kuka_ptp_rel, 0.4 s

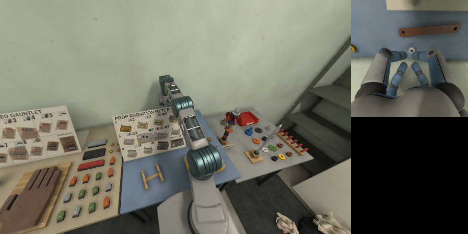R joints 11 -18 58 37 1 82 -41, 761 23 113, 4 0 -100, 69 72 3, 23, tips 0 -21 157, 21 0 157, 0 21 157, -21 0 157. Torso joints 591. Base. Camera 21 143 724, 71 -19 -68, -25 -97 0

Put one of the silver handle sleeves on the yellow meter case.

PTP_REL {A1 -0.67, A2 -0.02, A3 0.85, A4 -0.23, A5 1.10, A6 -0.76, A7 -0.35}
GRIP(23.0)
